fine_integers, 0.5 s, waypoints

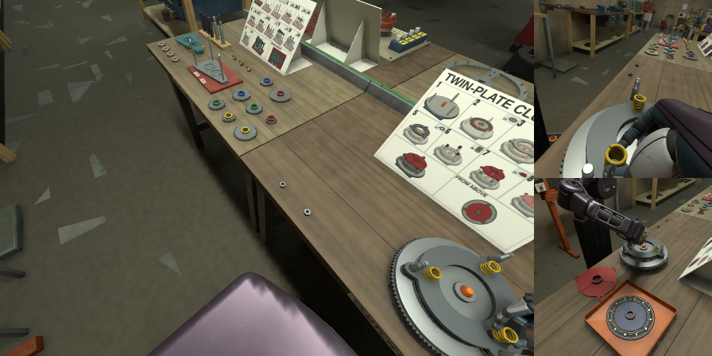R 419 -222 961, -52 5 -85, 9 100 0, 9, tips 13 24 104, 13 53 105, 6 38 53, -9 36 47, -18 35 42. Base. Head 50 55. Camera 98 52 1429, 37 44 -82, 77 -64 0
41872,-22241,96132,-1098,-25918,-356,930,1283,2353,10416,1270,5324,10532,556,3763,5310,-871,3585,4691,-1835,3497,4248,0,0,0,8721,9584

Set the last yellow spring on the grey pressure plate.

41719,-22112,95532,-1080,-26080,-384,0,1397,3760,10028,1486,3972,10060,554,3765,5303,-807,3438,4741,-1773,3401,4339,0,23,0,8637,9585
